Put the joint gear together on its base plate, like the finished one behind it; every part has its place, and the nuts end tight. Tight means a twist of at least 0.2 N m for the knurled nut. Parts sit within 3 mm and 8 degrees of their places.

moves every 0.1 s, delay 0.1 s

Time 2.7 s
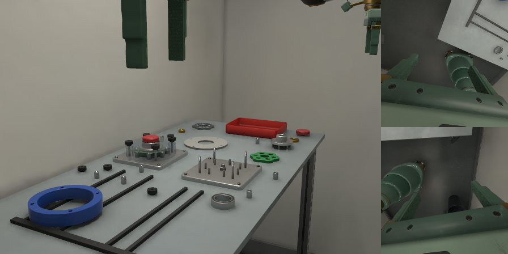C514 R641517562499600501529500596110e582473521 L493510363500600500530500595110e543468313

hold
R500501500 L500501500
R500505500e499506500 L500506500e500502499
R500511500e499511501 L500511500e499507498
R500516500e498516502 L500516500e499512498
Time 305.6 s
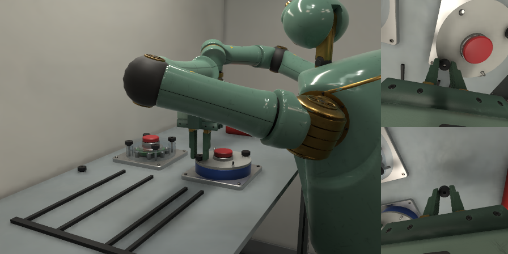C514 R518573564499600501546500589022e578525603 L507582494500600499582500443023e482524427

L501500500500551499500
L502500500501551499500e495524502
L502500500501552499500
L501500499500551500500
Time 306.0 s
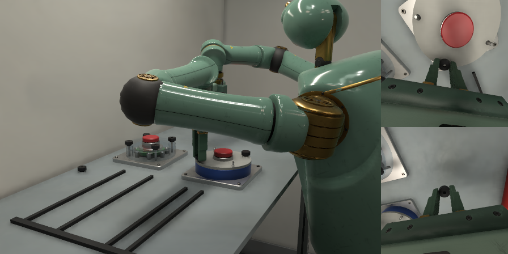C514 R518573564500600501546500589022e578525603 L506582494501600499520499402023e480534428

L501500499500552500500
L502500499500551500500
L501500499500552499500e500523505
L501500499500551499500
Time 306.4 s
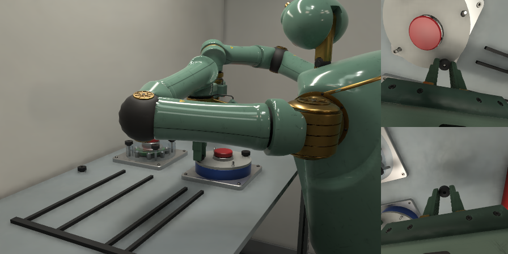C514 R518573564499600501546500589022e578525603 L506582495500600499446499416023e479542430

L501500499500551500500
L501500499500552500500e500511503
L501500499500552500500e500503501
L501500499500551499500e500499499
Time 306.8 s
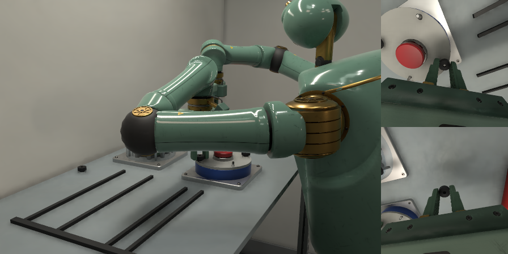C514 R518573564499600501546500589022e578525603 L507582495499600499403499478023e479547431

L501500499500551499500e500499499
L501500499500550500500e500500500
L501500499500543500500e500499500
L500500499499533500500
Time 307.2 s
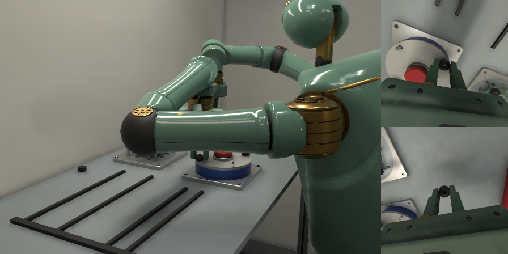C514 R518573564499600501546500589022e578525603 L507582495500600500411500546023e479547431

L500500499499518500500e500500500
L500500499500507500500
hold
hold
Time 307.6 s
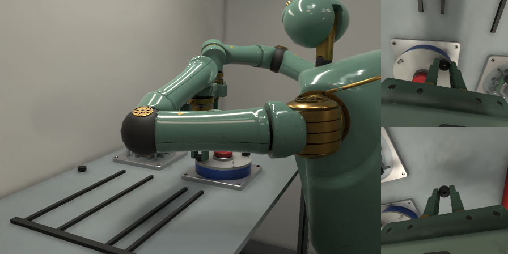C514 R518573564499600501546500589022e578525603 L507582495500600499421500561023e479547431

L500500499500499500514
L500500499500499500508
L501500500
hold
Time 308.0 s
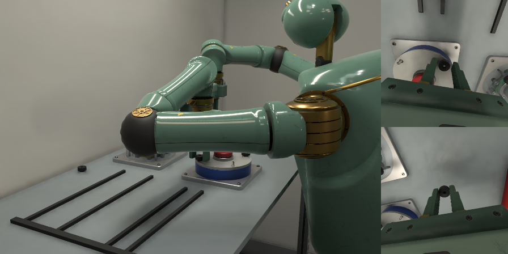C514 R518573564499600501546500589022e578525603 L507582495500600499420500560030e479547431

L501499500500498500500
L500499499500487500500
L500500499500475500500
L501500500500462500500
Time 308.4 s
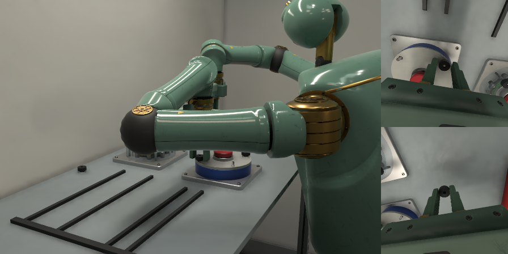C514 R518573564499600501546500589022e578525603 L507582495500600499410500544030e479545430

L501499500500453501500
L501498500500449501500
L501499499500448500500
L501499499500448500500
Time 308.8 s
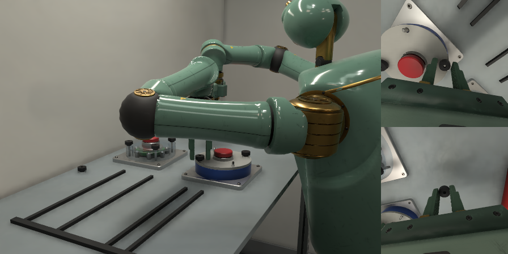C514 R518573564499600501546500589022e578525603 L507582495500600499404500473030e480536428

L501499500500449500500
L501499500500449501500
L500499500500448501500
L500499499501449500500
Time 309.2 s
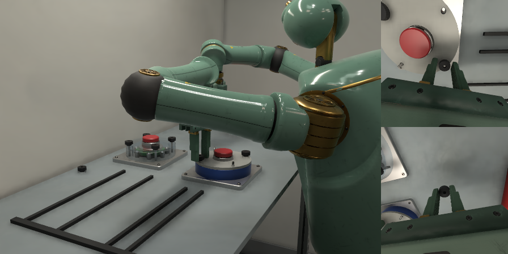C514 R518573564499600501546500589022e578525603 L507582495500600499449499414030e481527427

L500499499501449500500
L501499500500448500500
L501499500500448501500
L500499500500449501500
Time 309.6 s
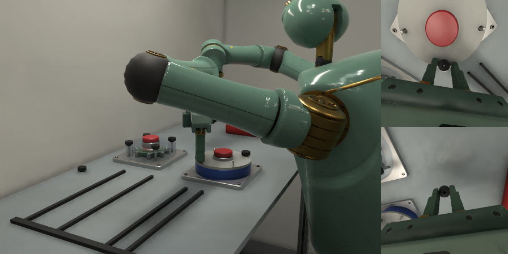C514 R518573564499600501546500589022e578525603 L507582494500600500523500403030e484518427

L500499499500448500500
L501499499500448500500
L501499500500449500500
L501500500500448500500
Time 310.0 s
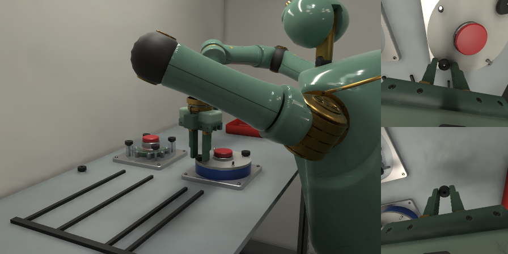C514 R518573564499600501546500589022e578525603 L507582494500600500585500447030e487510427

L501500500500449500500
L501499500500449500500
L501499500500448500500
L500499499500448501500e509487502
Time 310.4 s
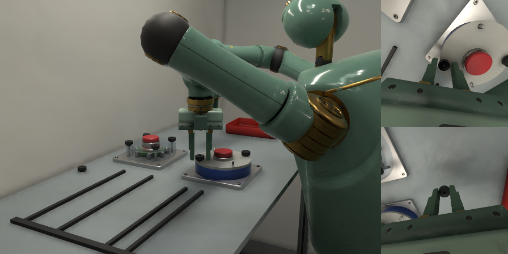C514 R518573564499600501546500589022e578525603 L507582494500600500598500521030e492501429

L500499499500449501500e502497500
L500499500500449500500e499500499
L500499500500449500500e501498500
L501500499500449500500e500500500
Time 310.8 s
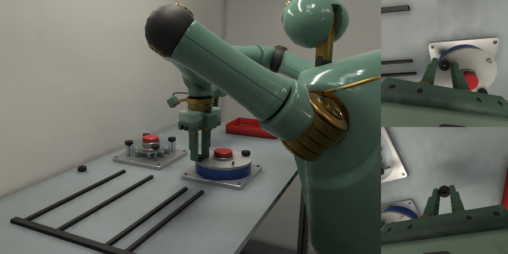C514 R518573564499600501546500589022e578525603 L507582494500600499556501583030e493500429

L500500500500450501500e500500499
L500499500500458501500e499501500
L501500500500468500500e499501499
L501499500501482500500
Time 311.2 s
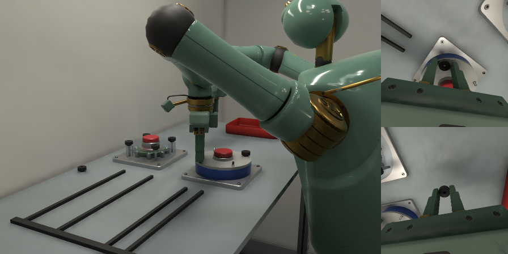C514 R518573564499600501546500589022e578525603 L507582495500600499497501600030e493500429

hold
hold
L500500499500500500469
hold
